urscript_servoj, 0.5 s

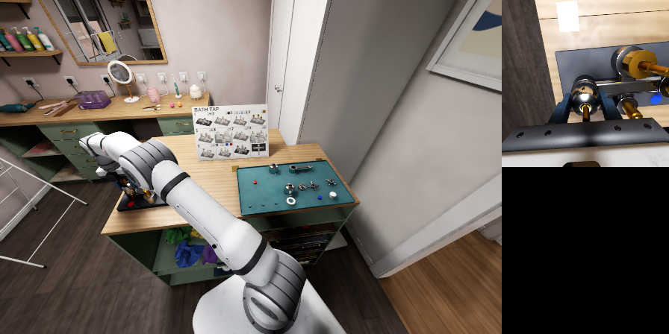R joints -27 55 54 0 72 48, 695 316 86, -1 -1 -100, -37 -93 1, 48. Torso joints 480. Base. Head -31 43. Camera -5 107 657, 63 -38 -68, -51 -86 0
servoj([-0.4639, 0.9557, 0.9354, -0.0061, 1.2620, 0.8444])
rq_move(144)
set_torso([0.480])
set_base([0.000, 0.000, 0.0000])
set_head([-0.5390, 0.7447])

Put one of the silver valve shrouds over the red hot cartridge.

servoj([-0.4626, 0.9557, 0.9410, -0.0048, 1.2552, 0.8424])
rq_move(116)
set_head([-0.5372, 0.7446])
